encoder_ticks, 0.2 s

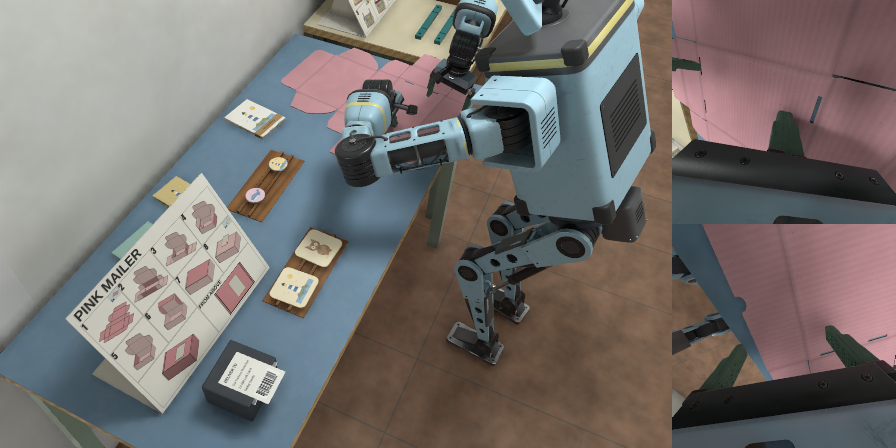R joints 122 26 -113 129 -107 73 16, 358 -83 840, 11 1 -99, 99 0 11, 110. L joints 96 42 -89 111 -98 55 -114, 449 70 817, 1 -50 -86, 0 86 -50, 0. Torso joints 404. Base. Camera -247 1306 2041, 38 -51 -77, -81 -59 0
3431,2344,767,3516,835,2875,2227,110,3139,2522,1039,3307,933,2678,751,0,404,0,0,2048

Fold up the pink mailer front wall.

3427,2354,756,3548,806,2882,2254,110,3130,2510,1031,3322,911,2677,781,0,404,0,0,2048
